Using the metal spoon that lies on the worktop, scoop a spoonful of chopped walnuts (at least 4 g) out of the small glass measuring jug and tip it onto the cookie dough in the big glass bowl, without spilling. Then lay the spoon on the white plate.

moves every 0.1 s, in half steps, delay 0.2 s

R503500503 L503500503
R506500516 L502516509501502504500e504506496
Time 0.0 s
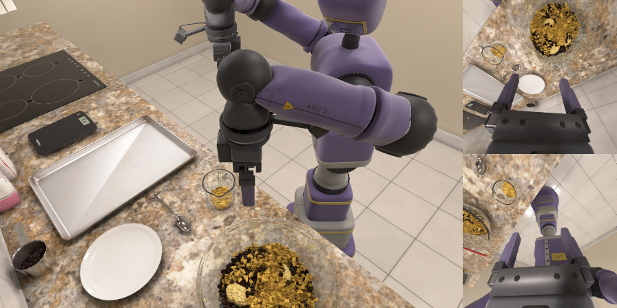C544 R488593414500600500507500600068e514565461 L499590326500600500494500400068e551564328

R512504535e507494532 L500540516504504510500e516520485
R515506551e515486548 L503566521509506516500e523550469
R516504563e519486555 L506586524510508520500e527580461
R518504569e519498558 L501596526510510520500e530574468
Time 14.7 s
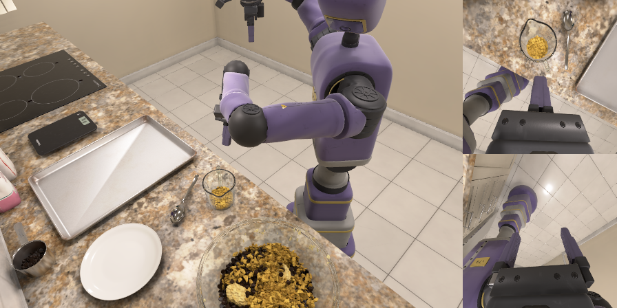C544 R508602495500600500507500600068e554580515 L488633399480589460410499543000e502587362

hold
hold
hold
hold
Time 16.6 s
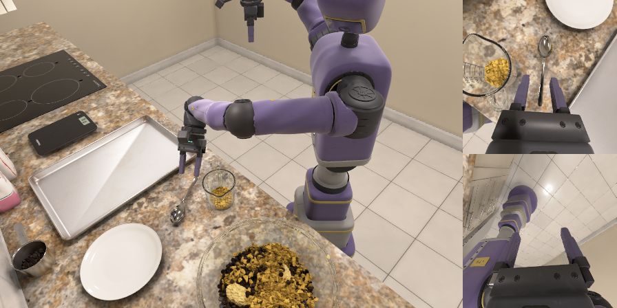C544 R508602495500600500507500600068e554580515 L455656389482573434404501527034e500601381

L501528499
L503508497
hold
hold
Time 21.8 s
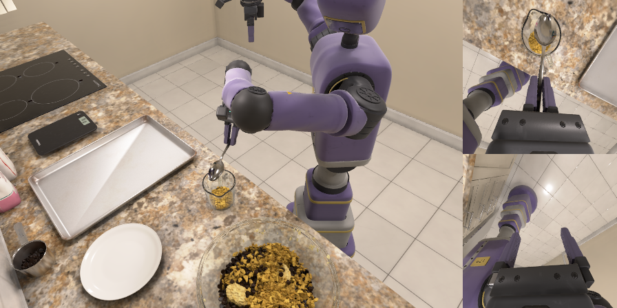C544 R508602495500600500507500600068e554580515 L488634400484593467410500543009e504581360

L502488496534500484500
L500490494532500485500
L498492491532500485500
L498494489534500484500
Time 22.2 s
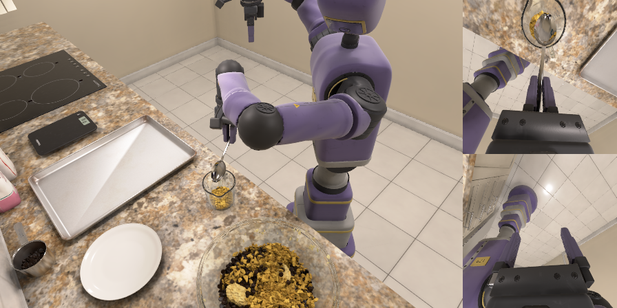C544 R508602495500600500507500600068e554580515 L488632399495600491410500543009e508584350

L498496486534500484500
L497496484532500485500
L495500483532500485500
L494504481532500485500
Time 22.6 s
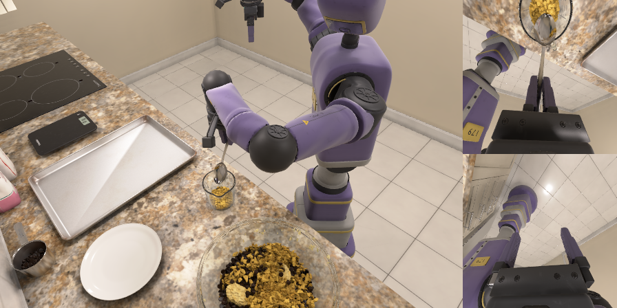C544 R508602495500600500507500600068e554580515 L487631397508598517410500543009e512589341

L493510480531498486500e517522477
L493514480529498488500e514520482
L495516483525500489500e509522489
L498516486519500491500e502516496
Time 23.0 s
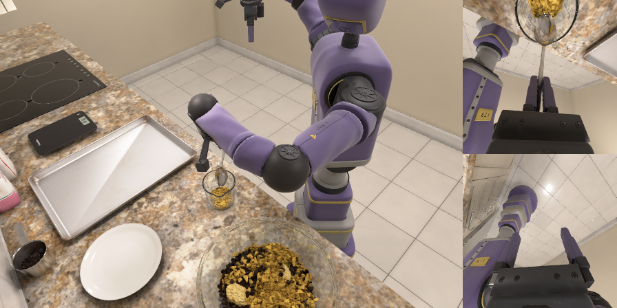C544 R508602495500600500507500600068e554580515 L484633393519590540410499543009e517594335

L499508493509500495500e499508501
hold
hold
L504500499
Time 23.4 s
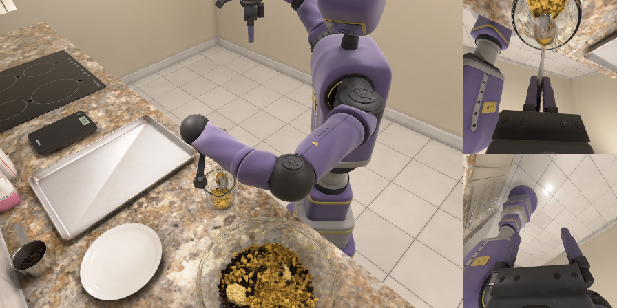C544 R508602494500600500507500600068e554580515 L484635391523585548410500543009e518596334

L504502499
L503518500
L501532501
L503530500499500501500
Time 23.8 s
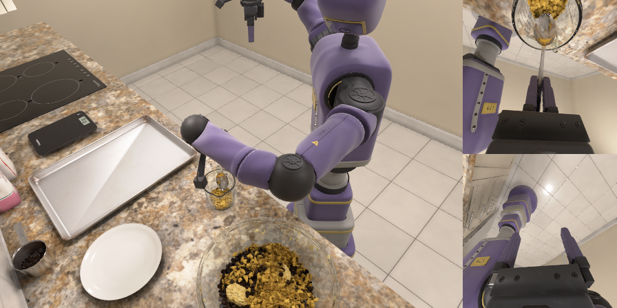C544 R508602495500600500507500600068e554581515 L484637391523585547410500543009e518597334

L503522500496500504500
L506516500493500504500
L507510502491500505500
L505508503488500505500
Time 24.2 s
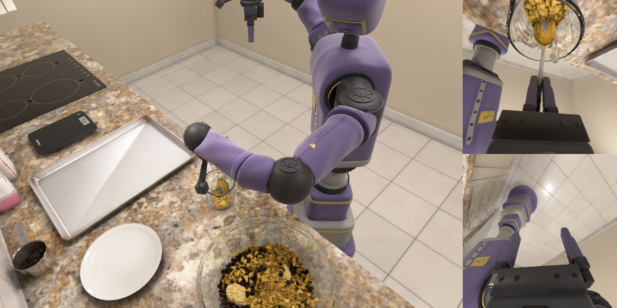C544 R508602494500600500507500600068e554581515 L484643392521587545410500543009e517599334

L504510502487500506500
L504510502485500508500
L503510500485500508500
L503510500483500507500
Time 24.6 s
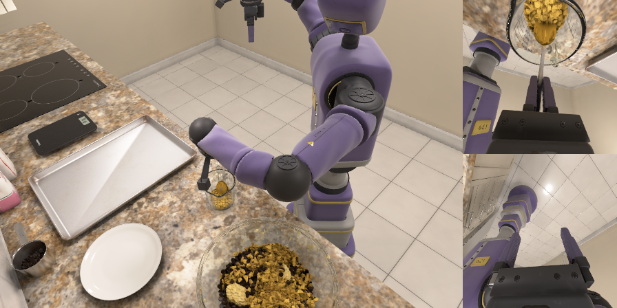C544 R508602495500600500507500600068e554580515 L484645392516592535410500543009e516598335

L501510499483500507500
L500510497484500509500
L502510496484500509500
L502506496484500509500
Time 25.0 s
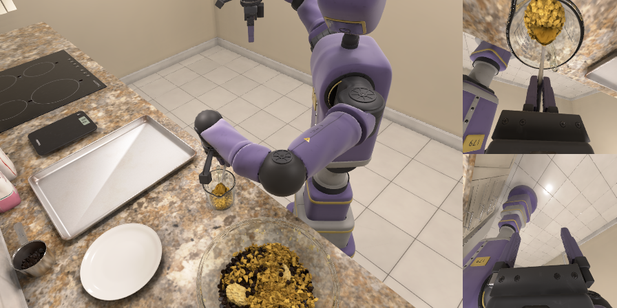C544 R508602495500600500507500600068e554580515 L484647393511597523410500543009e514597338

L502502496485500508500
L503500500484500506500
L505496506484500506500
L507496507485500508500
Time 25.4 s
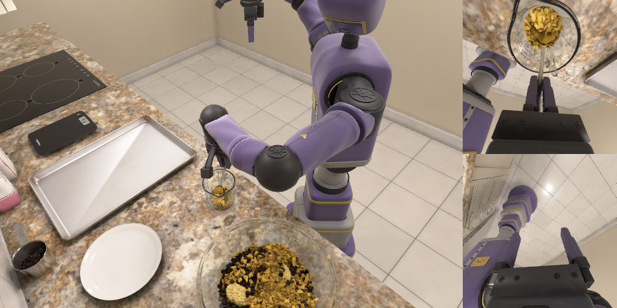C544 R508602495500600500507500600068e554580515 L484648393505599511410500543009e512595340

L507496507485500508500e484484522
L508494506484500509500
L508494506484500509500
L507496507483500507500
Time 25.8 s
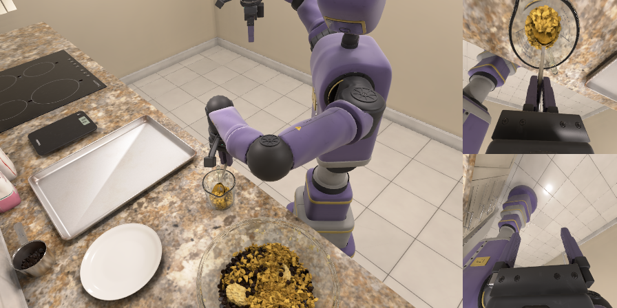C544 R508602495500600500507500600068e554580515 L485647394499600499410500543009e509592344

L507498507483502507500
L507500507484502509500
L507500505482500510500
L505500503481500509500
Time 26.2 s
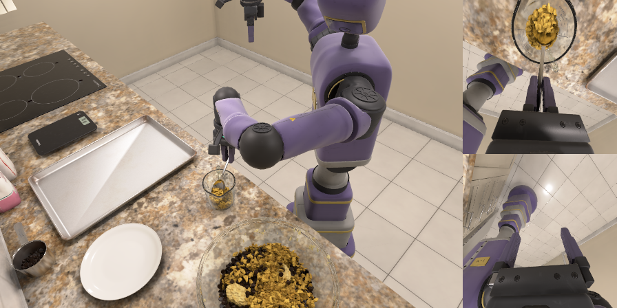C544 R508602495500600500507500600068e554580515 L486647397493599486410500544009e506591350

L507500505481500509500
L505502503481500509500
L504504502481500509500
L504504502480500510500
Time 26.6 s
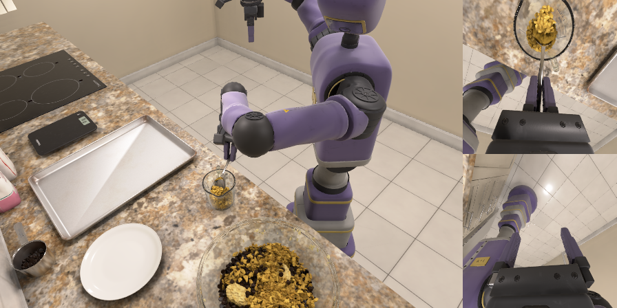C544 R508602495500600500507500600068e554580515 L487648398486595471410500544009e503590358

L505504503480500510500
L505506503480500510500
L503506500478500511500
L503504500478500511500e494494548
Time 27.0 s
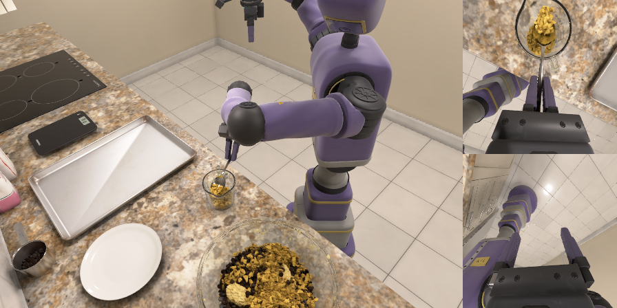C544 R508602495500600500507500600068e554580515 L487649399479587456410500544009e501590366

L506502500478500511500e498482555
L507502502478500511500
L505500503478500511500e501496552
L504500502478500511500e504494555
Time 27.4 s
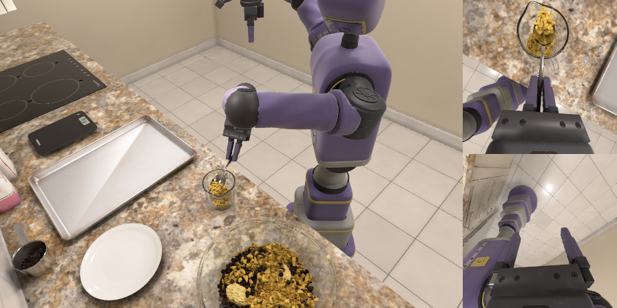C544 R508602495500600500507500600068e554581515 L488650400471576442410500544009e500588377

L504498502478500511500
L504496499477500510500
L503492497477500510500e509502546
L503490497478500511500e511496546
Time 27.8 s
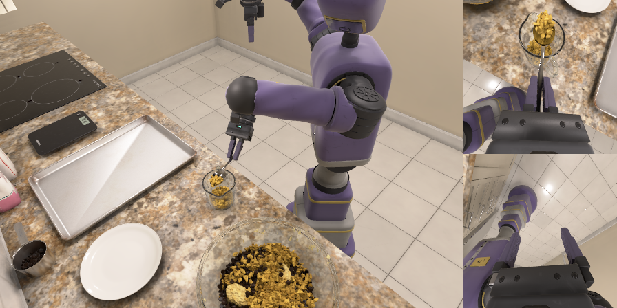C544 R508602495500600500507500600068e554580515 L488650400466562429410500544009e501588388

L502488496480500510500e510500539
L502488496481500509500
L503490495484500509500
L503494495490500506500
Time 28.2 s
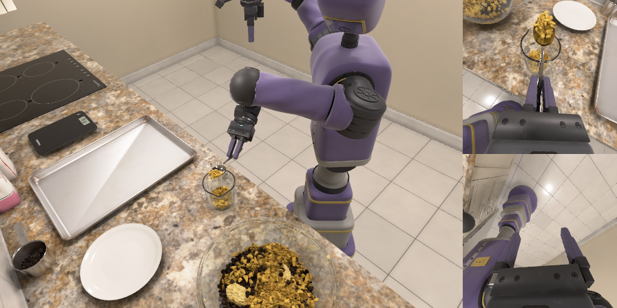C544 R508602495500600500507500600068e554580515 L488648400462547420410500543009e503588396

hold
hold
hold
hold
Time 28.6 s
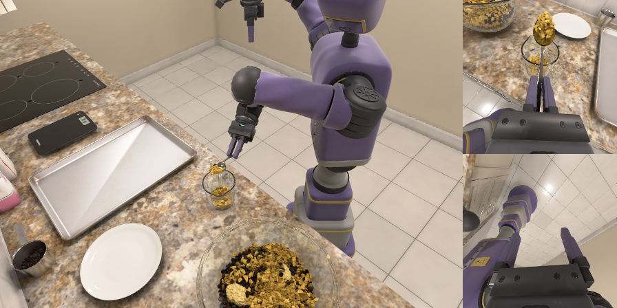C544 R508602495500600500507500600068e554580515 L488647400460542418410500543009e503589397

L502494487500496500500
L503488476500490500500
L505486472500488500500
L505486472500488500500
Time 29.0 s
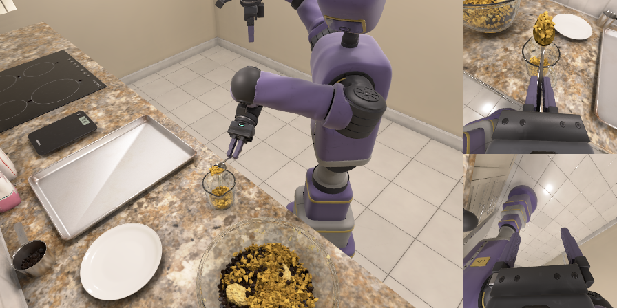C544 R508602495500600500507500600068e554580515 L488646397463542417408500540009e503588395

L505486472500488500500e501482489
L505486472500488500500e504476496
L505486472499486501500e502484493
L503488470499486501500e498492486
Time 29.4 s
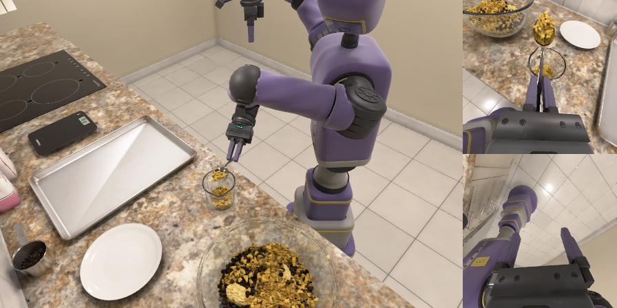C544 R508602495500600500507500600068e554580515 L489643391471543414405500532009e503584392

L505492469500486500500
L506492468500486500500
L506492465500484500500
L507494462500484500500
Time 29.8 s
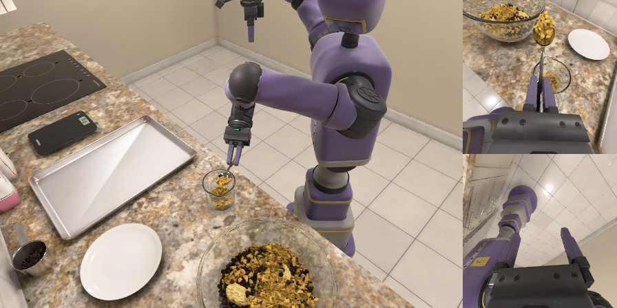C544 R508602495500600500507500600068e554580515 L489641385481542411402499521009e502581387

L507496462500484500500
L505498461500484500500
L504500459500484500500
L504502459500482500500
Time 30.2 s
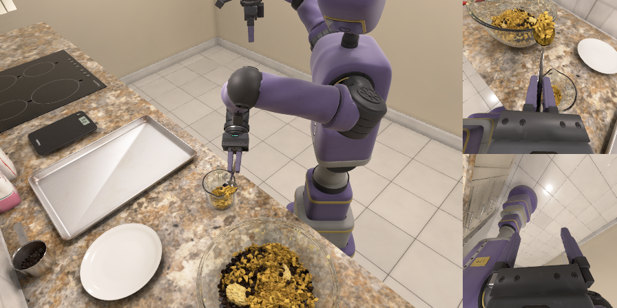C544 R508602495500600500507500600068e554580515 L490641377492543410400500508009e502581381

L504502459503482500500
L504500459506484500500
L504496462508484501500
L504494465513486502500
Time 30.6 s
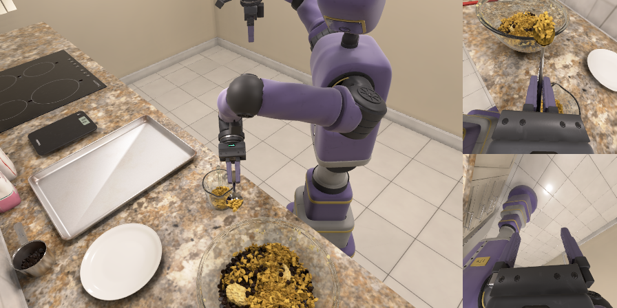C544 R508602495500600500507500600068e554580515 L490641368504545411400500495009e502580373

L502492469515486502500
L503490470518486503500
L503490470520488504500
L505490469520488504500
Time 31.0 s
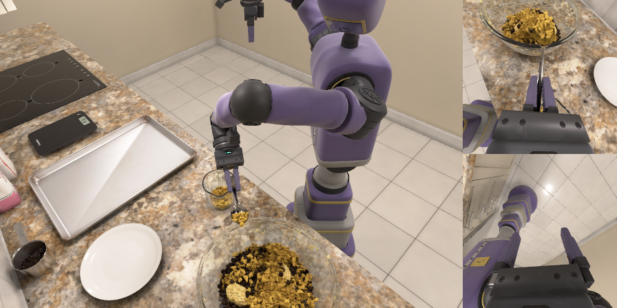C544 R508602495500600500507500600068e554580515 L490640361514555418401500484009e505577362

L502490463521486506500
L501490459521484506500
L503488458521484506500e534506438
L505486458522484507500e538516434
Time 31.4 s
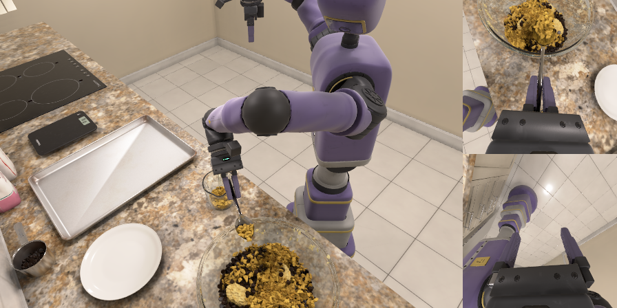C544 R508602495500600500507500600068e554580515 L490638353519569430404500473009e511575350

L507486457522486510500e542516439
L507486457522486510500e543512449
L507486457522486510500e544516453
L507486457523486511500e545524455
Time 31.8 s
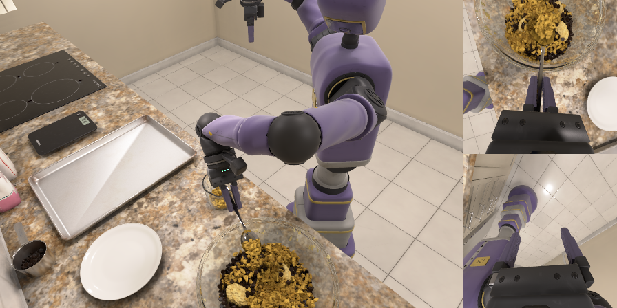C544 R508602494500600500507500600068e554580515 L491635344522582446408500462009e521578335

L508484461526488512500e546528459
L508482466528492513500
L509480476527494516500
L510480484529496517500
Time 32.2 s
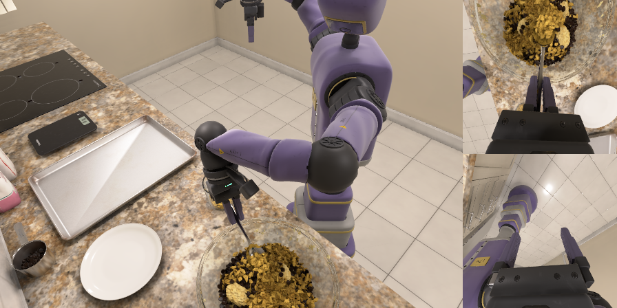C544 R508602494500600500507500600068e554580515 L492632335518593467411500454009e533584325

L511480485530500516500
L511482485530500516500
L512484484530500516500
L515484481530500516500
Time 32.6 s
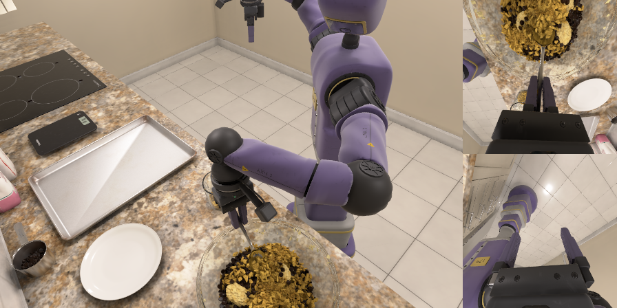C544 R508602494500600500507500600068e554580515 L494627332505599490412500452009e544590319

L516482478530500516500
L516480475532500518500
L514480474532500518500
L514480474530500516500
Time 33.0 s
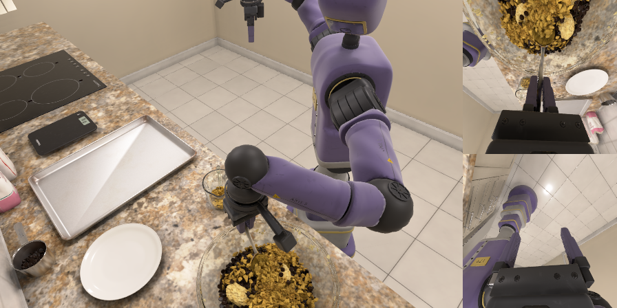C544 R508602494500600500507500600068e554580515 L496624326492599515412500452009e552598317

L517484474530500516500
L518486476529500517500
L517488480525500513500e513504499
L514492482519500510500
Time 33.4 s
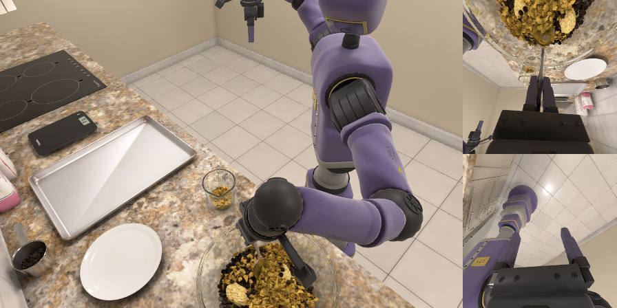C544 R508602494500600500507500600068e554580515 L500620320479590538412499452009e557604317

L508496491511500506500
hold
L503498503
hold
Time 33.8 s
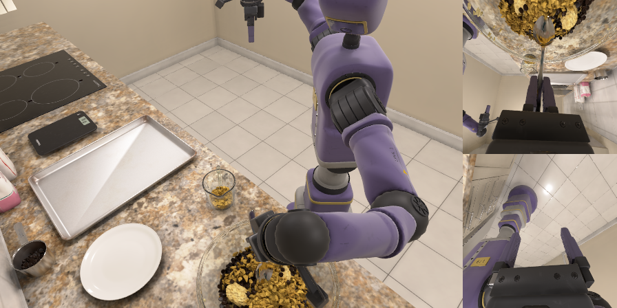C544 R508602494500600500507500600068e554580515 L501619317475585546412500453009e558604317

hold
hold
L503498503
L502498506
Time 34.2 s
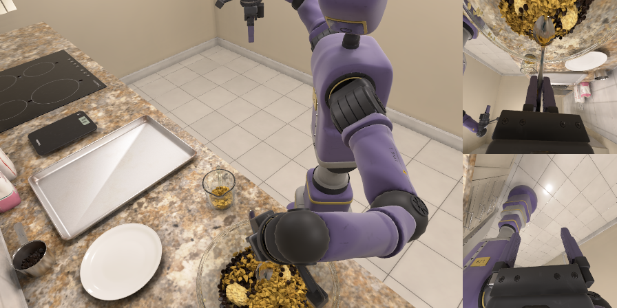C544 R508602494500600500507500600068e554580515 L501619318475585546412500453009e558604317

hold
hold
hold
L494486511495508497500
L482474519489516494500
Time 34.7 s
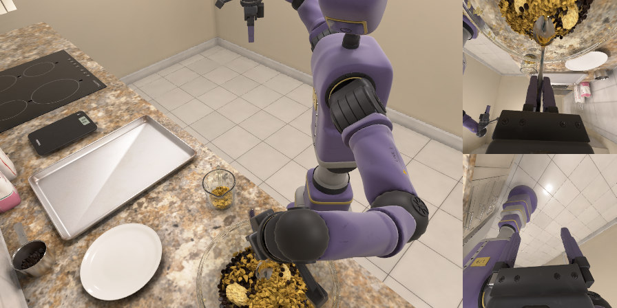C544 R508602494500600500507500600068e554580515 L501619318475585546412500453009e559604317

L473470524485522495500
L466470528482526495500
L461478532481528493500
L460486533480530496500
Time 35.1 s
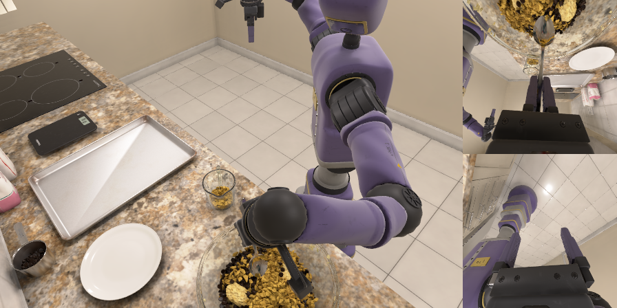C544 R508602494500600500507500600068e554580515 L496614322485590541406500465009e550595318

L458494534480530499500
L457498533480530499500
L456498531480530499500
L456500531482530500500
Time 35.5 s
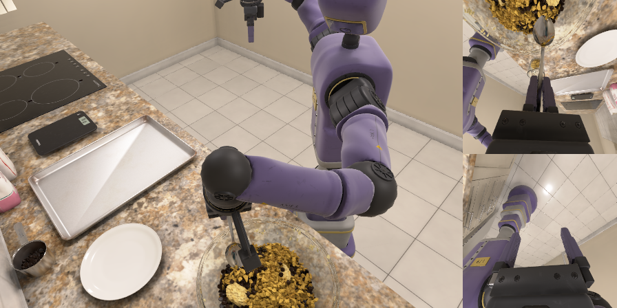C544 R508602494500600500507500600068e554580515 L486612329496596529401500488009e539585322

L456504528480530502500
L460508527480530504500
L467510524481530506500e466482528
L476510518481530506500
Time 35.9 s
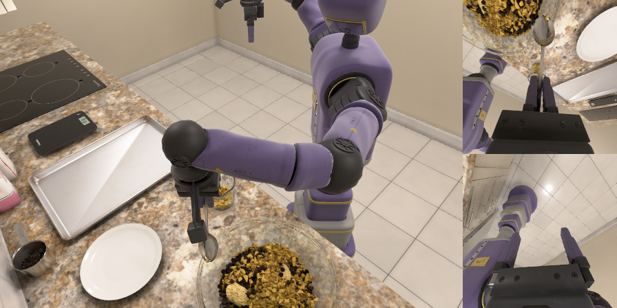C544 R508602494500600500507500600068e554580515 L476613336502599514401500511009e528580328

L484512515481530506500
L487516512483530507500
L491518508484530509500
L496518504484530509500
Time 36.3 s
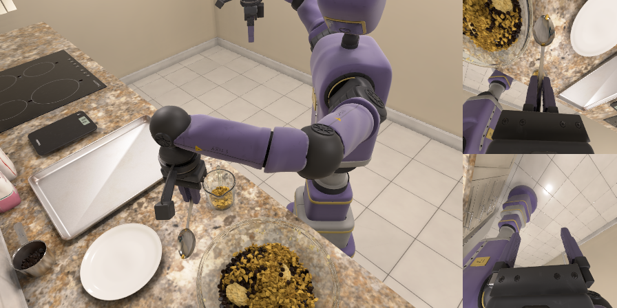C544 R508602494500600500507500600068e554580515 L470616340500600499406500534009e525579331

L496520501484530509500
L493520501485532510500
L492522499485532510500
L489522496487530512500
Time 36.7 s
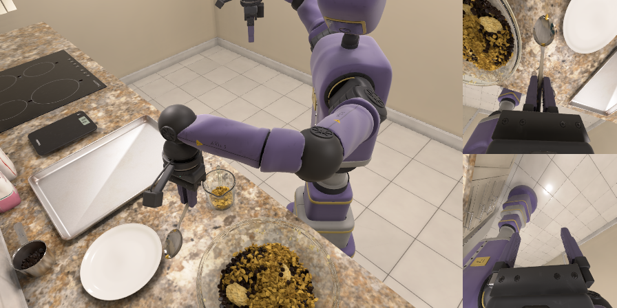C544 R508602494500600500507500600068e554580515 L468621340491599487417500556009e526580330

L488524495488530513500
L485528495486530515500
L478530493486530515500
L469534492488528516500e496508501
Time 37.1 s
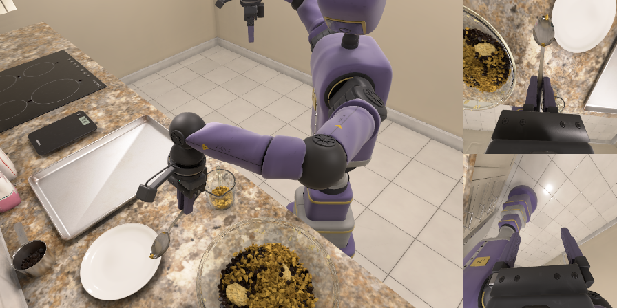C544 R508602494500600500507500600068e554580515 L464627340478596481433499574009e528584328

L455540494489526521500
L442546498489526521500
L429556501490522519500
L423562504492516521500
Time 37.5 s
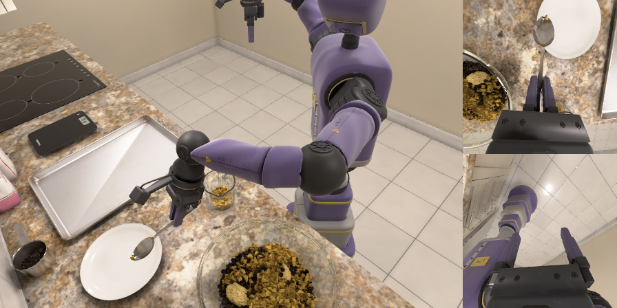C544 R508602494500600500507500600068e554580515 L455635338462590478450500587009e525586329

L419562508492512518500
L420558512495510515500
L431548513498506513500
L447534509498502510500
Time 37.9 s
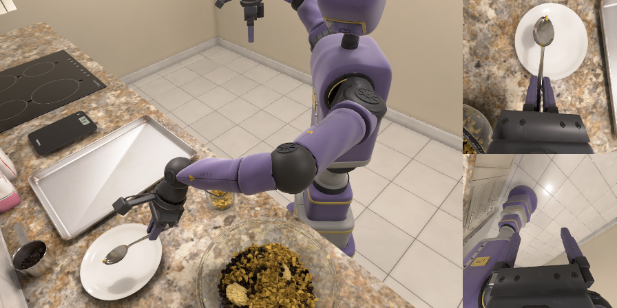C544 R508602494500600500507500600068e554581515 L437650339449583478462500592009e513594339

L473516505
L496504501498500504500
hold
hold
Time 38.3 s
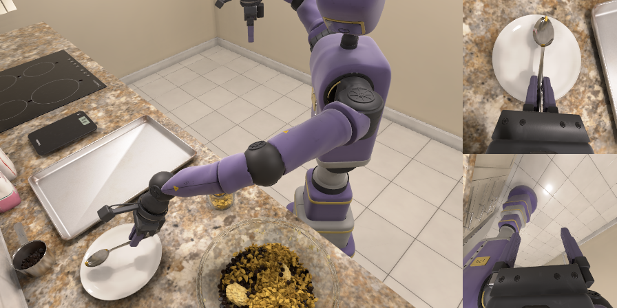C544 R508602495500600500507500600068e554581515 L427657341444580478464500593009e508600347

hold
hold
hold
hold
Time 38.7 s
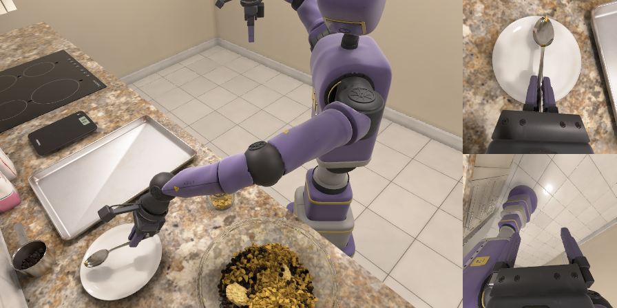C544 R508602494500600500507500600068e554581515 L427657341443579478464500593009e507600347

L506508500498500504500
L507522502496500511500
L508528503496500511500
L508528503497500508500
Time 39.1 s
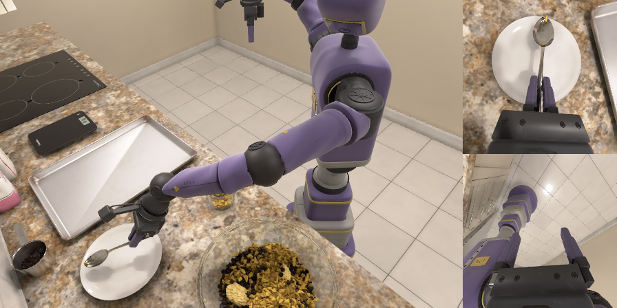C544 R508602494500600500507500600068e554581515 L427658341441578477464500593009e508601346

L510526502497500505500
L508524501
L507518499500500503500
L506512500
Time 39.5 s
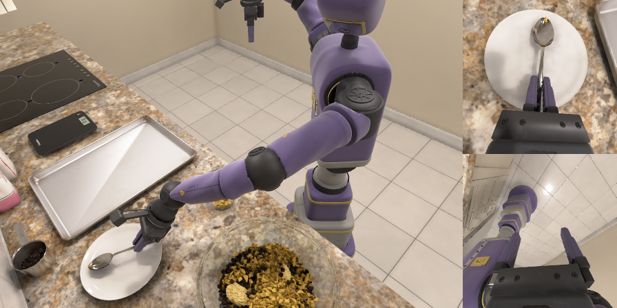C544 R508602494500600500507500600068e554581515 L428665341437574476464500593009e508605347

hold
hold
L506502500
hold
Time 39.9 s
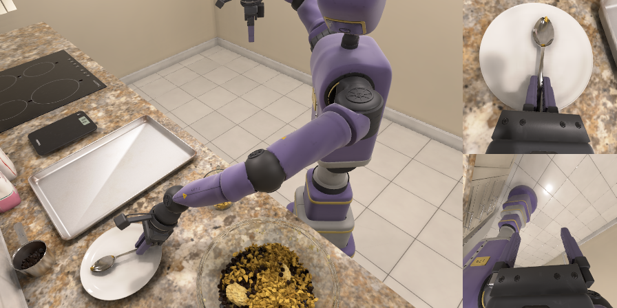C544 R509602495500600500507500600068e554581515 L428667341436573476464500593009e508606347

L504498499
hold
hold
hold
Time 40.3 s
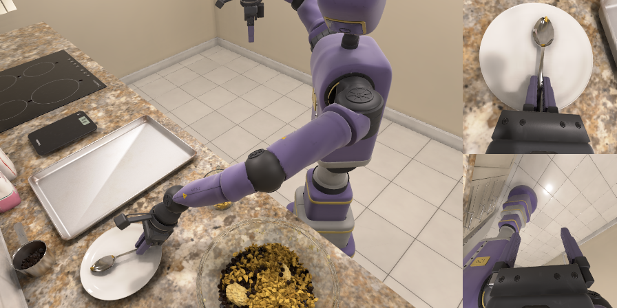C544 R508602495500600500507500600068e554581515 L428667341436573476464500593009e508606347

L506498500500500500523
hold
hold
hold
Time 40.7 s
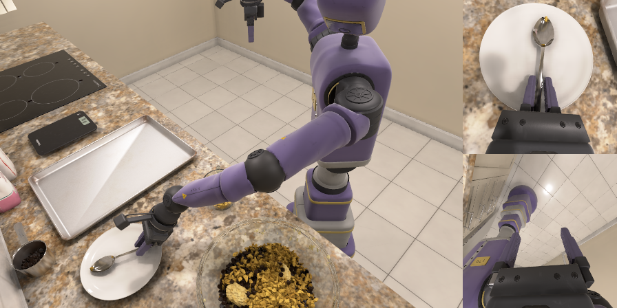C544 R508602494500600500507500600068e554581515 L428667341436573476464500593029e508606347

hold
L507490502
L510478502
L511458504
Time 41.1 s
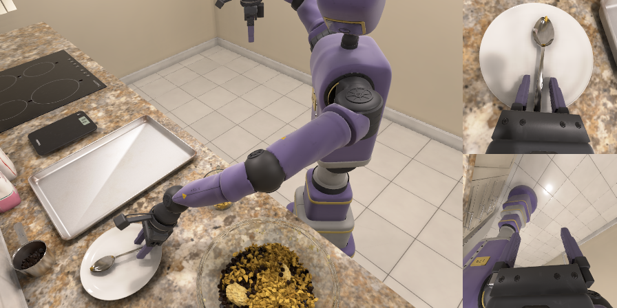C544 R508602494500600500507500600068e554581515 L428666341436573476464500593032e508605347

L515438505
L519424507
L522416507
L521422506
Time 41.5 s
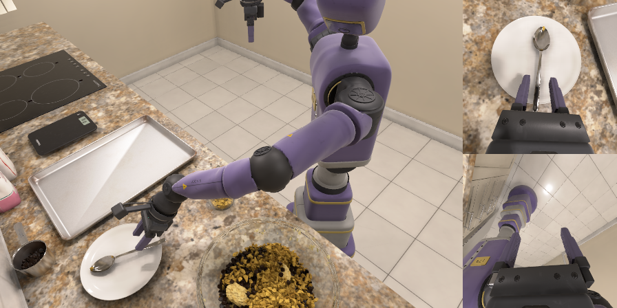C544 R508602494500600500507500600068e554581515 L430654343436573476464500593032e512597341

L517436504
L511462504
L504486502
hold
